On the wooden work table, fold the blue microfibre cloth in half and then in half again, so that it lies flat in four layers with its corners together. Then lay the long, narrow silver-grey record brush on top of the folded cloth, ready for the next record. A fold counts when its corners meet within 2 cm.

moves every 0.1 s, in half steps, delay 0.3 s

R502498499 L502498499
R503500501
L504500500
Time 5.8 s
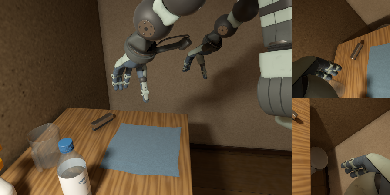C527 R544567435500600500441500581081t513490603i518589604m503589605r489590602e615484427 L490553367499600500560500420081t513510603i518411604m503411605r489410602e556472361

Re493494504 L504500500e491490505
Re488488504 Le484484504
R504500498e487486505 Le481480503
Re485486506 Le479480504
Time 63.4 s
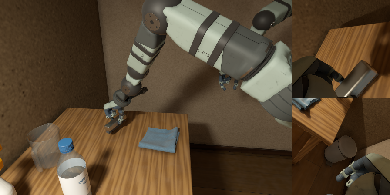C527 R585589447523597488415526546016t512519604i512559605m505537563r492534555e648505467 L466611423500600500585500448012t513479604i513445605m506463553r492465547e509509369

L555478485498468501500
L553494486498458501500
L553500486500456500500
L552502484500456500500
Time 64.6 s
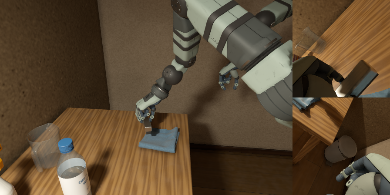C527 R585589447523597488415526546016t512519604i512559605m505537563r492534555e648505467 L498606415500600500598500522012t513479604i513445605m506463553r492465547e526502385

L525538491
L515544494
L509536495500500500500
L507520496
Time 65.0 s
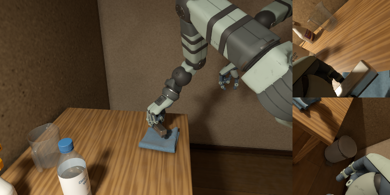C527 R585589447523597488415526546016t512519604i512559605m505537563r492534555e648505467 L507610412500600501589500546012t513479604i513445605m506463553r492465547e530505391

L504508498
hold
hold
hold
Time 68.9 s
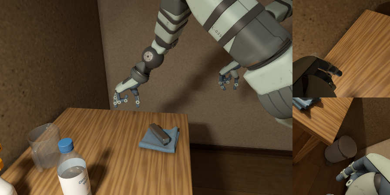C527 R585589447523597488415526546016t512519604i512559605m505537563r492534555e648505467 L480588413500600500600500495045t513500604i512421605m506464562r492466555e521491366

R414526452506490512500t500506500
R414528452505490513500i500495500
R415530454506492515500t500503500i500497500
R415530454506492515500t501505499i501494498m500500499
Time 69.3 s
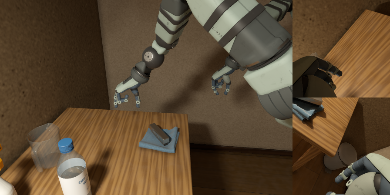C527 R573593442518598491412520543008t512524604i513554605m505536563r492534555e635507466 L480588413500600500600500495045t513500604i512421605m506464562r492466555e521492366

R415528454505490513500t500499500i500499500m499500500e426538471
R416530456505490513500t500499500m499500500e431544468
R421534458505490513500t500506498i501493498m500500499r500500499e437544465
R431538464505494509500t500499500i500501500m501500500r500501500e443546464
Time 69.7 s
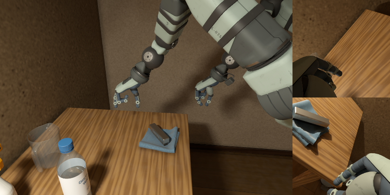C527 R553600431509600496408510537001t513529604i513549605m505537563r492534555e616512459 L480588413500600500600500495045t513500604i512421605m506464562r492466555e521491366

R444542471503498505500t500501500i500499500r500501500e454544468
R458540477t501505499i501495499m500500499r500500499
R469534484t501512496i502487495m500500497r500500497
R484530490t500497501i500503501m500500501r500499500
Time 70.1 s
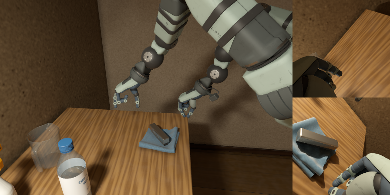C527 R534608422501600500405501531000t513532603i514544604m505537562r492534555e601522451 L480588412500600500600500495045t513500604i512421605m506464562r492466555e521491366

R499530498t499496502
R503526501m500500502r500500502
R503520501
R504514498i499501500
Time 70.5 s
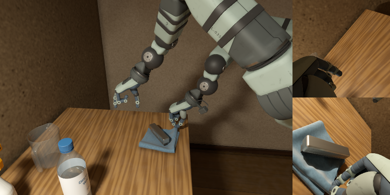C527 R527616419501600500405500531000t513534603i514543604m506537560r492534553e595529445 L480588412500600500600500495045t513500604i512421605m506464562r492466555e521491366

R502508499
hold
hold
hold
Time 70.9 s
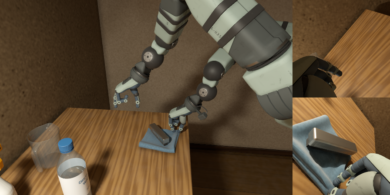C527 R527621419500600500405500531000t512530605i514548606m506536563r492534555e594532445 L480588413500600500600500495045t513500604i512421605m506464562r492466555e521491366

Ri500501500
hold
R506498499
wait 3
R503486501t500497500i499503500
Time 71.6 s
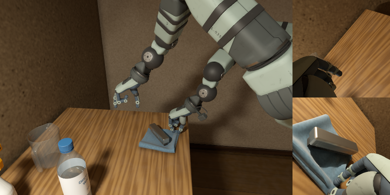C527 R527622419500600500405500531001t512530605i513549605m506536563r492534555e594532445 L480588412500600500600500495045t513500604i512421605m506464562r492466555e521491366

R503472501t500493500i499508500
R508448503t500490500i499510500
R517428507t501489500i500511500
R537428523497504495500t500489500i500511500
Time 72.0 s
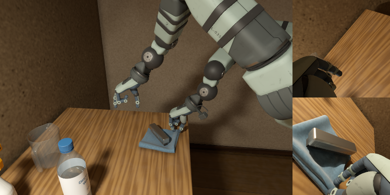C527 R527620419500600501405500531003t512528605i513551605m506536563r492534555e594532445 L480588412500600500600500495045t513500604i512421605m506464562r492466555e521491366

R559440539495508491500t500488500i500511500e549456538
R570448547496510488500t500488500i500511500e558462542
R573456550496510488500t500488500i500511500e561466538
R568464544497510490500t500490500i500510500e558470533
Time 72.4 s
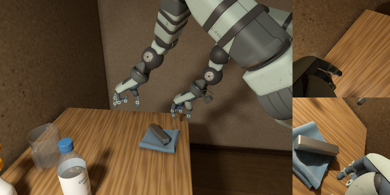C527 R533606423502600499406503533022t512516605i513564605m506536563r492534555e599521448 L480588412500600500600500495045t513500604i512421605m506464562r492466555e521491366

R561468538498508492500
R551472532496506493500
R541478526497506495500
R524488515
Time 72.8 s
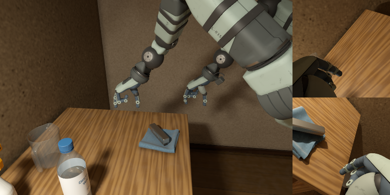C527 R548597433509599496409510540042t512502605i512577606m506536563r492534555e613513457 L480588413500600500600500495045t513500604i512421605m506464562r492466555e521491366

hold
hold
hold
hold
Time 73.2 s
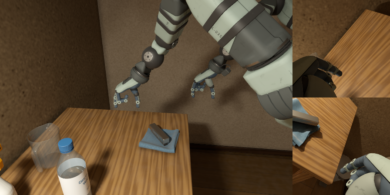C527 R555593438512599494410513542045t512500605i512579606m506536563r492534555e621509461 L480588413500600500600500495045t513500604i512421605m506464562r492466555e521491366

hold
hold
hold
hold
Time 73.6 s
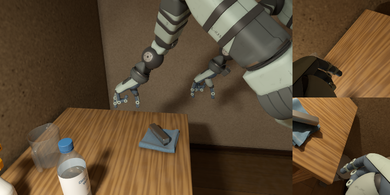C527 R555593438512599494410514542045t512500605i512579606m506536563r492534555e621509461 L480588413500600500600500495045t513500604i512421605m506464562r492466555e521491366

hold
hold
hold
hold
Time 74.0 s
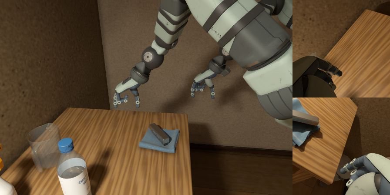C527 R555593438512599494410513542045t512500605i512579606m506536563r492534555e621509461 L480588413500600500600500495045t513500604i512421605m506464562r492466555e521491366

hold
hold
hold
hold
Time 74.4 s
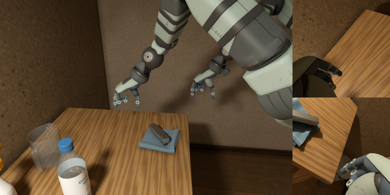C527 R555593438512599494410513542045t512500605i512579606m506536563r492534555e621509461 L480588413500600500600500495045t513500604i512421605m506464562r492466555e521491366

done
